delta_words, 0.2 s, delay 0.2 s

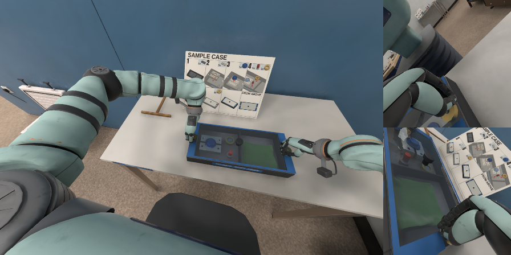R 363 478 219, -1 100 -1, -43 0 90, 0, tips 12 37 101, 18 42 104, 5 49 107. L -15 479 300, 0 100 -1, 12 1 99, 0, tips 17 -39 100, 17 -47 104, 4 -49 104. Base. Head 14 49. Camera 1401, -2 80 59, 100 2 0

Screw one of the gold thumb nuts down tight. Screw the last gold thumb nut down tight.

R right 7 down 1 away 1 cw 19 tipright 1t503510496i499489495m499489495 L right 3 away 1 cw 18t498491496i500510497m500507498 B500500500
